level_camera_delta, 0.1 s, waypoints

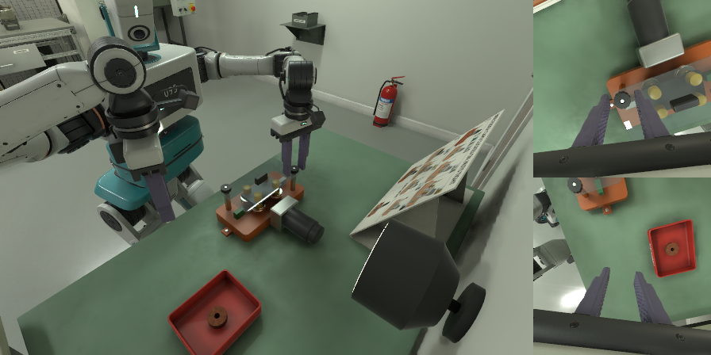R -196 366 360, -1 100 0, 39 0 -92, 41. L 74 462 602, 1 100 1, -83 2 -55, 42. Base. Camera 575, -1 64 77, 100 1 0

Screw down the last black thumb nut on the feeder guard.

R500499500 L499500500500500500497 B500500500
